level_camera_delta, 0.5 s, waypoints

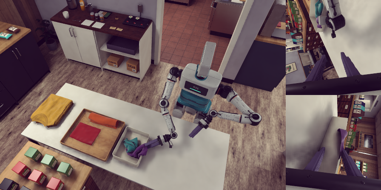R 29 1661 779, -93 23 -29, -22 -97 -7, 58. L 403 1505 799, -66 57 -48, 46 82 34, 51. Base. Camera 1721, 0 77 64, 100 1 0

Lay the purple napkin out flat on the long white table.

R500500500500500500500 B500500481
